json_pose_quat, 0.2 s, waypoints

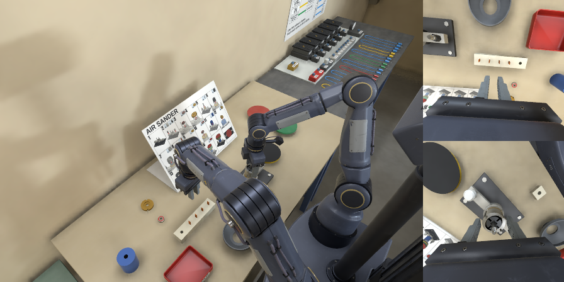R 405 -117 109, 0 0 -100, -77 64 0, 58. L 486 130 146, 0 0 -100, 1 100 0, 17. Base. Camera 89 508 969, 44 -54 -72, -77 -63 -1
{"right": {"position": [0.405, -0.117, 0.109], "rotation": [0.000, 0.427, -0.904, -0.003], "gripper": 0.058}, "left": {"position": [0.486, 0.130, 0.146], "rotation": [0.001, -0.006, -1.000, 0.002], "gripper": 0.017}, "base": [0.000, 0.000, 0.000]}

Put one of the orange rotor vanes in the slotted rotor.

{"right": {"position": [0.404, -0.117, 0.142]}, "left": {"position": [0.478, 0.111, 0.122], "rotation": [0.000, -0.007, -1.000, 0.002]}}
